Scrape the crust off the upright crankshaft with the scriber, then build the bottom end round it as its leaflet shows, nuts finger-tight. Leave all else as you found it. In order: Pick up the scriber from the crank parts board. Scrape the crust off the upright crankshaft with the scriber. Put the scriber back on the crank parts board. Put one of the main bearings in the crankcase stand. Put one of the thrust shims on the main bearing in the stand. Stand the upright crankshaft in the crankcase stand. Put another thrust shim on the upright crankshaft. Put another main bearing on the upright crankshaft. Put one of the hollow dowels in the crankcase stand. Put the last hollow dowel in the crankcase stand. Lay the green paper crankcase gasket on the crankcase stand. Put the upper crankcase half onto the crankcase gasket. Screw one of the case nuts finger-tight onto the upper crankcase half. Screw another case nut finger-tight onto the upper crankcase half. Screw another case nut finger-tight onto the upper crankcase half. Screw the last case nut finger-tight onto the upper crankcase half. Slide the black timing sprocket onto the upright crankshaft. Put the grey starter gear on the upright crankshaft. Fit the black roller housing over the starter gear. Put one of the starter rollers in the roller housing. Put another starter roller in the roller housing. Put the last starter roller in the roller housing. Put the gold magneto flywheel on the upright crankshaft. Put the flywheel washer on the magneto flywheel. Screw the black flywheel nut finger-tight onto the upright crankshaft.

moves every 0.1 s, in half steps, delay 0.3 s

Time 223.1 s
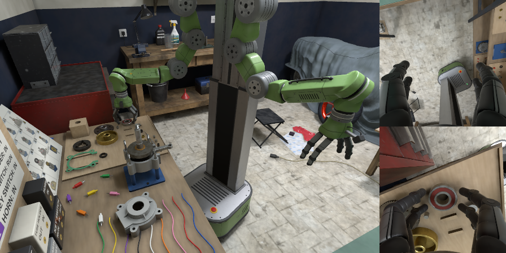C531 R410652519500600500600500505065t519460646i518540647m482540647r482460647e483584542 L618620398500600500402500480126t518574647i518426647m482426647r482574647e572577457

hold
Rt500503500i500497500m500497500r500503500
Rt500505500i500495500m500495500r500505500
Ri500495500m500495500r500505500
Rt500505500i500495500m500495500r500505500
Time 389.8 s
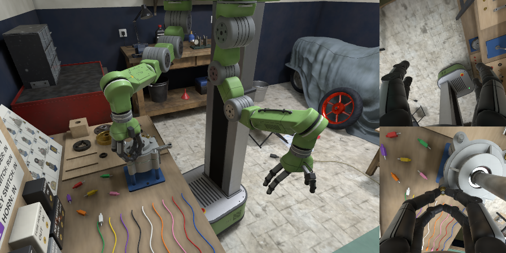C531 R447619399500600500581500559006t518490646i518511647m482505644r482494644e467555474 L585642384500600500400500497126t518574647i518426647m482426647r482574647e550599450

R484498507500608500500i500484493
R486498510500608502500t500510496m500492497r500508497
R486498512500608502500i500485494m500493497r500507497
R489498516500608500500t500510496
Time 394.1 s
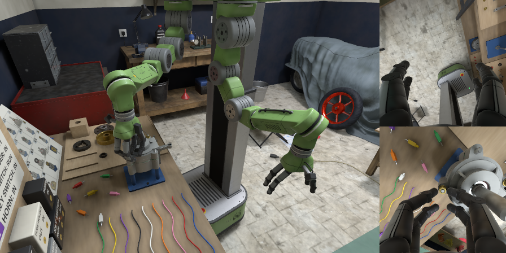C531 R449618401500600500542500591017t519484647i518516647m482516646r482484646e468556476 L585642384500600500400500497126t518574647i518426647m482426647r482574647e550599450

Rt500503500i500497500m500498500r500502500
Rt500506500i500495500m500495500r500504500
Ri500495500r500504500
Rt500504500i500495500m500496500r500505500
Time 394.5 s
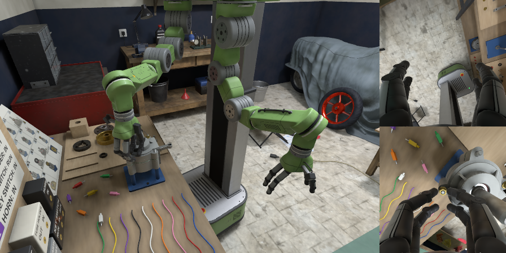C531 R448618401500600501541500591017t519484647i518516647m482516646r482484646e468556476 L585642384500600500400500497126t518574647i518426647m482426647r482574647e550599450

Rt500509496i500488495m500489496r500511496
Rt500516492i500478489m500479490r500521490
Ri500478489m500481490
R500496502498504500500t500511496i500483492m500489495r500511495
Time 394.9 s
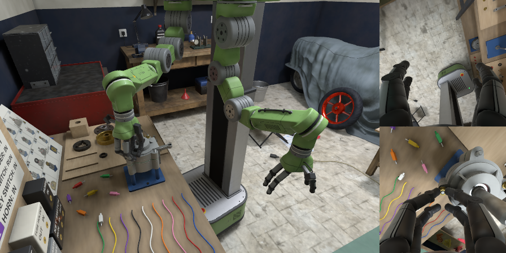C531 R448619401500600500541500591006t519490647i518511647m482510646r482489646e468556476 L585642384500600500400500497126t518574647i518426647m482426647r482574647e550599450

R500496502498514500500t500508496i500485493m500493496r500507496
R496498497500548500500t500507497i500487494m500494497r500506497e496486491
R493498493500584500500t500506497i500490495m500496498r500504498
R489498492500604500500t500505498i500491496m500498499r500502499
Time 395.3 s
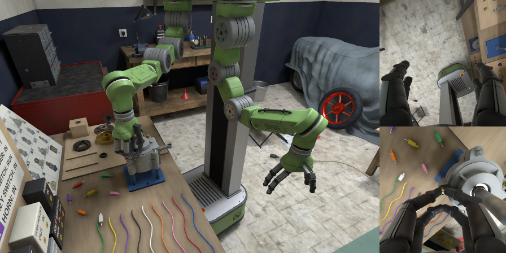C531 R448619401500600500543500590003t519491646i518510647m482505644r482495644e468556476 L585642384500600500400500497126t518574647i518426647m482426647r482574647e550599450

R487498494500608500500
R486498497500608502500t500506498i500490496m500496499r500504499
R484496499500608502500t500507497i500489495m500495498r500505498
R483498503498608500500
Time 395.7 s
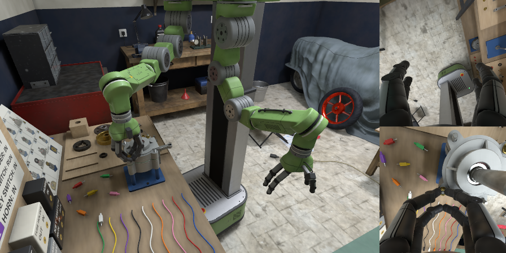C531 R446619399500600500586499550004t519491646i518511646m482506644r482494644e466555474 L585642384500600500400500497126t518574647i518426647m482426647r482574647e550599450

R485498505498608500500i500489496
R486498510500608500500t500507497m500496498r500504498
R486498512500608500500
R489498514500608500500t500509497i500487495m500495498r500505498
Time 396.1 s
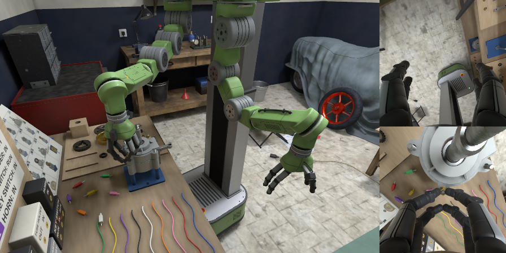C531 R443619398500600500597500475007t519490647i518512647m482506645r482494644e465554473 L585642384500600500400500497126t518574647i518426647m482426647r482574647e550599450

R491498517500608502500
R493498517500608502500t500510496i500486494m500494497r500506498
R496498520500608500500i500487495m500495498r500505498
R498498520500608500500i500489495
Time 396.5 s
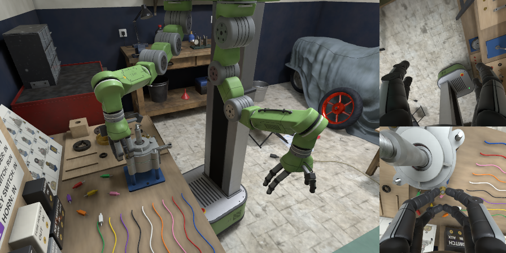C531 R441619400500600500551500414008t519488647i518512647m482506645r482494644e463558474 L585642384500600500400500497126t518574647i518426647m482426647r482574647e550599450

R503498519500602500500t500508497i500491497m500497499r500502499
R504498513500564500500t499507497i500492497m500498499
R501498506500524500500r500502499
Rt500508497i500492497
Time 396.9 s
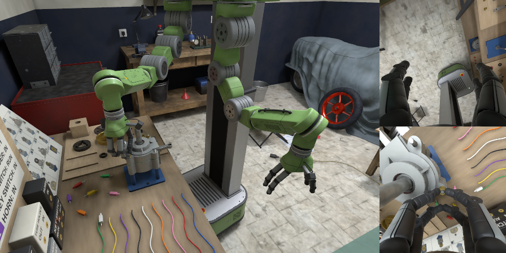C531 R440619404500600500477500403007t519488647i518511647m482506644r482494644e463564477 L585642384500600500400500497126t518574647i518426647m482426647r482574647e550599450

R499500504500500500500m500498499
Ri500491496m500497499r500503499
hold
Rt500506498i500494498m500498500r500502500
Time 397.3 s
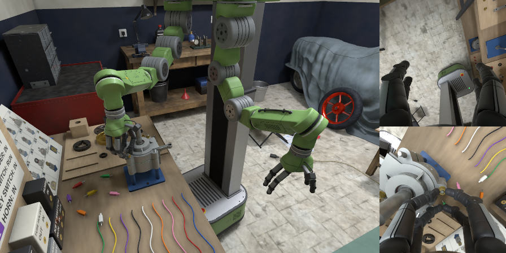C531 R440619404500600500458500409007t518489647i518511647m482506644r482494644e464566478 L585642384500600500400500497126t518574647i518426647m482426647r482574647e550599450

Rt500502499i500497499m500499499r500501499
R500498502t500500499i500499500m500500499r500500499
Rt500498500i500501500m500502500r500498500
Rt500498500i500502500m500502500r500498500
Rt500498500i500503500m500503500r500497500
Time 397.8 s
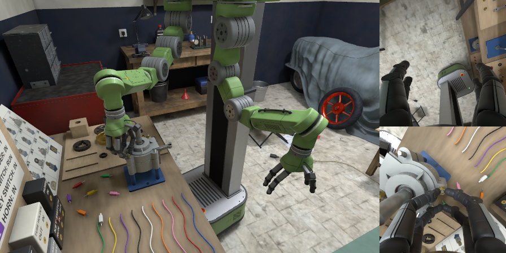C531 R440619405500600500459500409007t519489647i518511647m482506645r482494645e464566478 L585642384500600500400500497126t518574647i518426647m482426647r482574647e550599450

Rt500496500i500504500m500505501r500495501
Rt500497500m500505501
Rm500504501r500496501
R501500504t500499500m500503501r500497501
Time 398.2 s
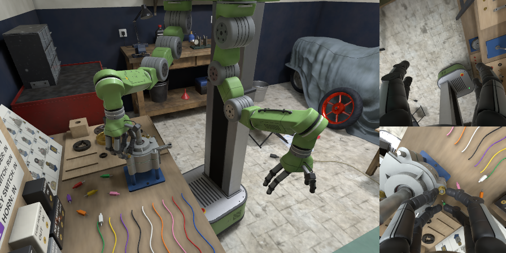C531 R440619404500600500459500409012t519486647i518514647m482509645r482491644e464566478 L585642384500600500400500497126t518574647i518426647m482426647r482574647e550599450

R501500504500494500500
R498500498500456500500m500502501r500498501
R498500489500416500500
R499500486500396500500
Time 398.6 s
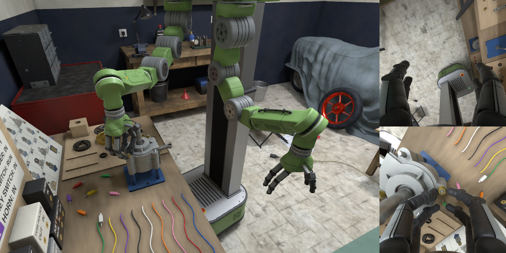C531 R440618404500600500459500409017t519484647i518516647m482514646r482486646e463565478 L585642384500600500400500497126t518574647i518426647m482426647r482574647e550599450

R503500486498392500500m500501500
R506500487498390500500
R508498489498390502500
R512498490498390502500
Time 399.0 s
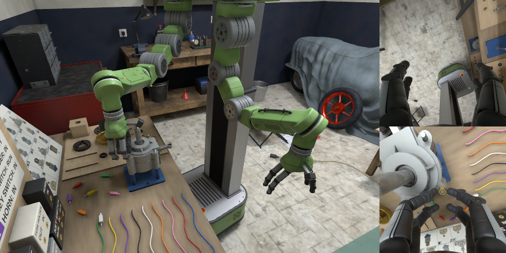C531 R440619402500600500516500401017t519484647i518516647m482515647r482485646e463561476 L585642384500600500400500497126t518574647i518426647m482426647r482574647e550599450

R514496492498392500500t500501500r500499500
R517498497500392500500
R516498499500392500500
R518498501500392500500
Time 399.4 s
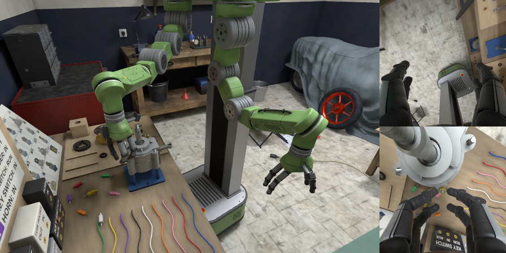C531 R442619399500600500582500442017t519483647i518516647m482516646r482485646e464556474 L585642384500600500400500497126t518574647i518426647m482426647r482574647e550599450

R517496505498392500500
R516498511498392500500
R516498513500390500500
R514498515500390500500
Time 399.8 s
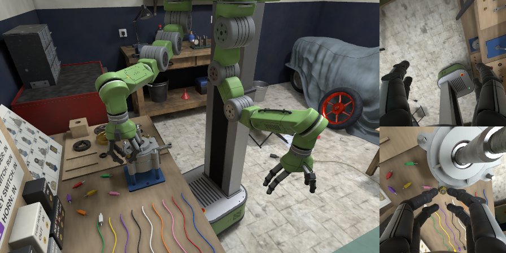C531 R445619398500600500599500516016t519484647i518516647m482516646r482484647e465553472 L585642384500600500400500497126t518574647i518426647m482426647r482574647e550599450

R509500518500398500500
R503500515500436500500
R500502510500474500500
hold
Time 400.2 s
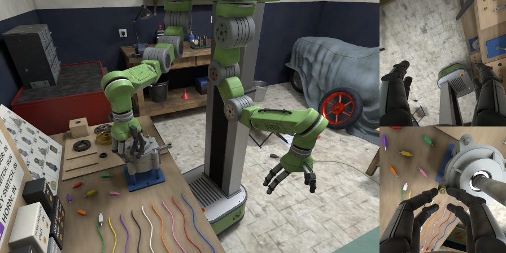C531 R448618399500600500558500581016t519484647i518516647m482516646r482484647e467556475 L585642384500600500400500497126t518574647i518426647m482426647r482574647e550599450

hold
hold
hold
hold
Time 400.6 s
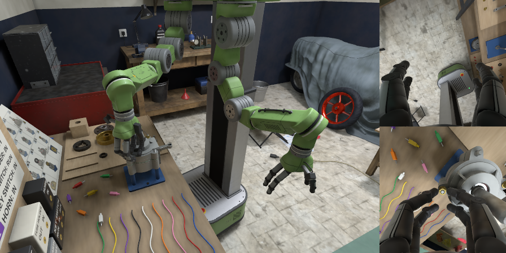C531 R448618401500600500541500591016t519484647i518516647m482516646r482484647e468556476 L585642384500600500400500497126t518574647i518426647m482426647r482574647e550599450

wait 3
Rt500502500i500499500m500499500r500502500
Rt500506500i500495500m500495500r500505500
hold
Ri500496500m500495500r500505500
Rt500507497i500491497m500492497r500509497
Rt500514494i500482492m500482492r500518492
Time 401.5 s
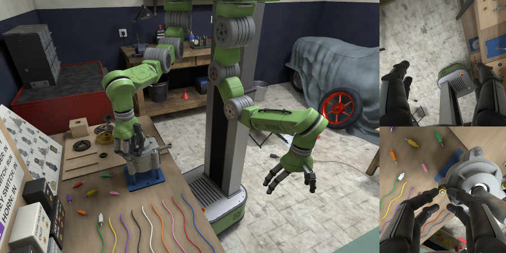C531 R448618401500600500541500591012t519487647i518514646m482514647r482486647e468556476 L585642384500600500400500497126t518574647i518426647m482426647r482574647e550599450

Rt500515493i500480491m500482491r500519491
R500498502498504500500t500511495i500485493m500489495r500511495
R500498502500508500500t500509497i500488495m500492497r500508497e500484498 Le500502498
R498498498500540500500t500507497i500490496m500495498r500506498e498484491
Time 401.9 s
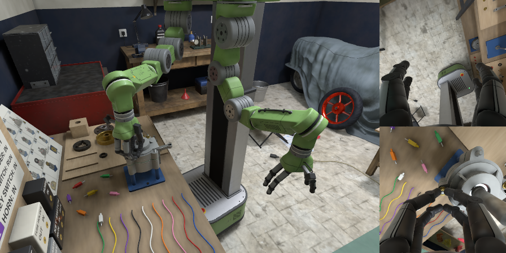C531 R448619401500600500541500591003t519491646i518510646m482506644r482495644e468557476 L585642384500600500400500497126t518574647i518426647m482426647r482574647e550599450

R493498493500578500500t500506497i500492497m500496498r500504498 Le500496498
R489498492498602500500t500505498i500494498m500498499r500502499
R487498494498608502500t500505498i500495498m500499499r500501499
R487498496500608502500m500499500
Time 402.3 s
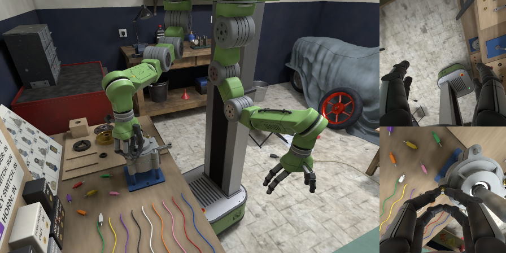C531 R448619400500600500552500586005t519490647i518511646m482506645r482494645e467555475 L585642384500600500400500497126t518574647i518426647m482426647r482574647e550600450

R486498499500608500500t500505498r500501499
R486498501500608500500t500506498i500491497m500497499r500503499
R485498505500608500500i500490496
R486498508498608500500t500507497
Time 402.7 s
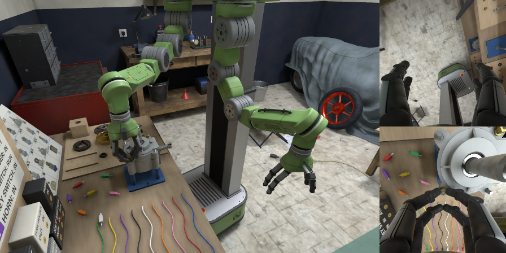C531 R445619398500600500596500527008t519489647i518513647m482507645r482493645e466554473 L585642384500600500400500497126t518574647i518426647m482426647r482574647e550599450

R486498512498608500500
R487498514500608500500t500507497i500491497m500498499r500502499
R489500516500608500500m500497499r500503499
R493498517500608502500t500508497i500490497
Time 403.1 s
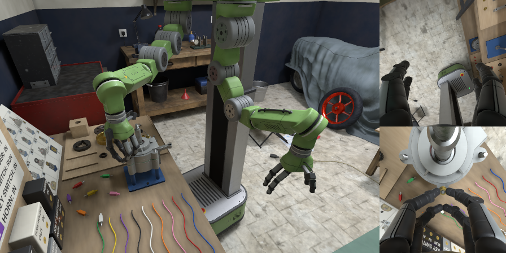C531 R442619399500600500588500452009t519488647i518513647m482507645r482493645e464555473 L585642384500600500400500497126t518574647i518426647m482426647r482574647e550599450

R496498520500608502500m500496498r500504498
R498498520500608500500
R503498519500606500500i500493497m500498499r500502499
R503498515500574500500t500506497i500493497m500499499r500501499
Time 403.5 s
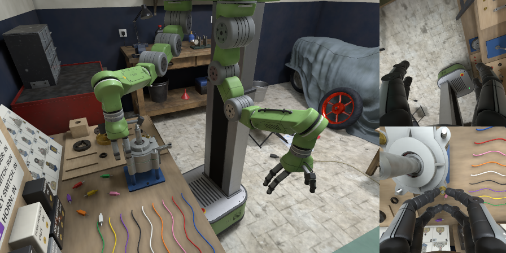C531 R440619401500600500529500404009t519488647i518513647m482507645r482493645e463560475 L585642384500600500400500497126t518574647i518426647m482426647r482574647e550599450

R503498507500532500500i500494498m500499500r500501500
Ri500492497m500498499r500502499
R500498502500500500500t500508497i500491496m500495498r500505498
hold
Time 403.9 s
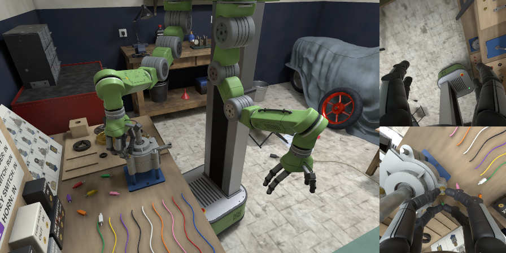C531 R440619404500600500461500408009t519488647i518512647m482507645r482493645e464566478 L585642384500600500400500497126t518574647i518426647m482426647r482574647e550599450

Rt500504499i500496499m500498500r500502500
Rt500500499i500500501m500501500r500499500
Rt500500499i500501500m500502500r500498500
Rt500498500i500503500m500504500r500496500
Rt500498500i500503499m500504500r500496500
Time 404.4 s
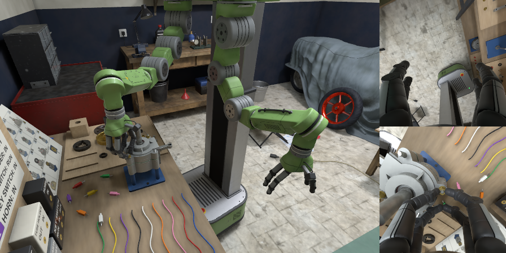C531 R440619404500600500458500409009t519488648i518512647m482507645r482493645e464566478 L585642384500600500400500497126t518574647i518426647m482426647r482574647e550599450

Rt500497500i500503500m500504500r500496500
Rm500504501r500496501
hold
Rt500499500i500501500m500503501r500497501
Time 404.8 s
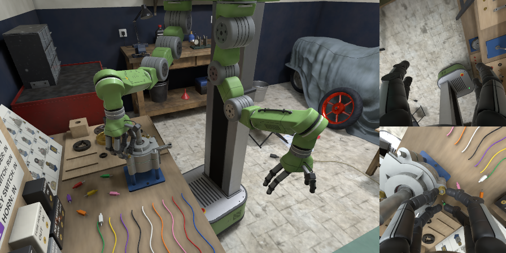C531 R440619404500600500458500409012t519486647i518514647m482510645r482490645e464565478 L585642384500600500400500497126t518574647i518426647m482426647r482574647e550599450

R501500504500498500500
R498500500500466500500
R498500491500424500500r500498501
R498500487500398500500m500501501
R501500486500390500500
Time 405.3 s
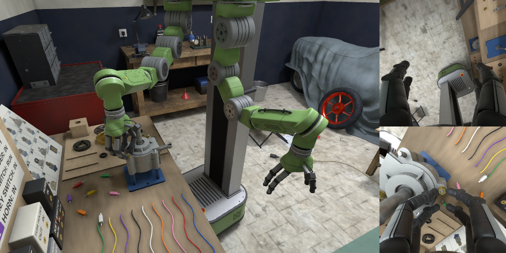C531 R440618404500600500459500409016t519484647i518516647m482514646r482486646e464565478 L585642384500600500400500497126t518574647i518426647m482426647r482574647e550599450

R504500487498390500500m500501500
R508498487498390500500
R512498490498390502500
R514494492498392502500
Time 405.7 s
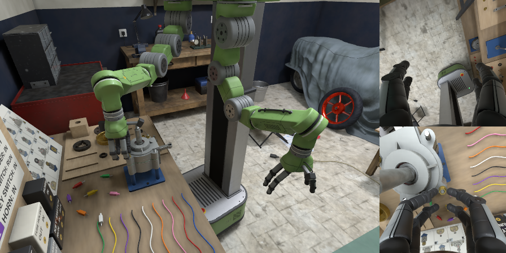C531 R440619402500600501522501402017t519484646i518516647m482515647r482484647e463560475 L585642384500600500400500497126t518574647i518426647m482426647r482574647e550599450

R517498497500392500500
R516498499500392500500
R518498501498392500500
R517498505498392500500
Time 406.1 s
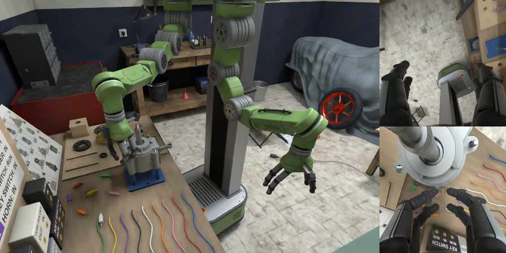C531 R442619399500600500585500447017t519484647i518516647m482516646r482484647e464556473 L585642384500600500400500497126t518574647i518426647m482426647r482574647e550599450

R517498509500390500500
R516498511500390500500
R514498515500392500500
R511498518500394500500
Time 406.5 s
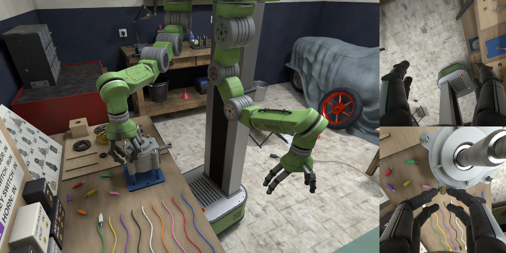C531 R445619398500600500598500522017t519484647i518516647m482516646r482484647e466555473 L585642384500600500400500497126t518574647i518426647m482426647r482574647e550599450

R505500515500426500500
R500502510500468500500
hold
hold
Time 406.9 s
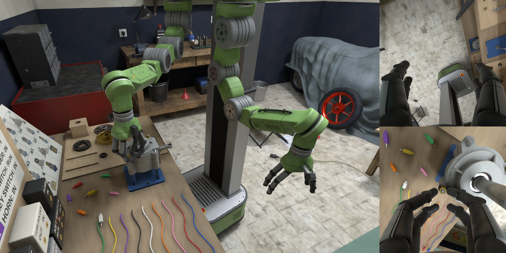C531 R448618400500600500554500584017t519484647i518516647m482516646r482484647e468556475 L585642384500600500400500497126t518574647i518426647m482426647r482574647e550599450

hold
hold
hold
hold
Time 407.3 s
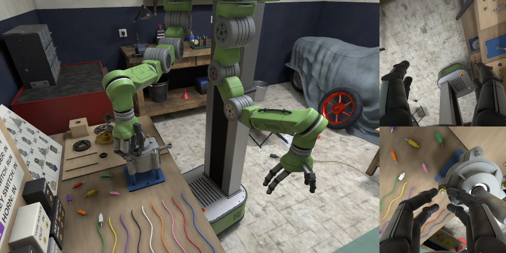C531 R448618401500600500541500591016t519484647i518516646m482516646r482484647e468556476 L585642384500600500400500497126t518574647i518426647m482426647r482574647e550599450

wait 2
Rt500501500i500499500m500499500r500502500
Rt500505500i500496500m500495500r500506500
Rt500505500i500496500
Rt500505500i500496500m500495500
Rt500506497i500492497m500492497r500509496
Rt500514493i500480491m500481491r500520490
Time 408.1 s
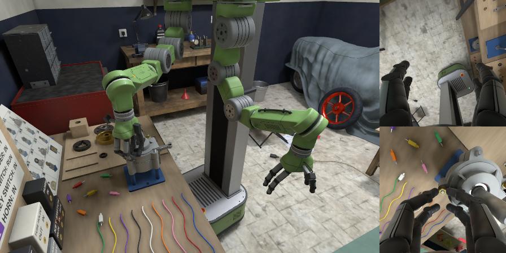C531 R448618401500600500542500591012t519486647i518514646m482513647r482487647e468556476 L585642384500600500400500497126t518574647i518426647m482426647r482574647e550599450

Rt500518491i500475487m500476487r500525486
R502498502500502500500t500514493i500479489m500482490r500519490e500486498 Le500502498
R500502502500506500500t500509496i500482491m500485492r500516492e499488496
R498504498500536500500t500508497i500483492m500485493r500515493e497494493
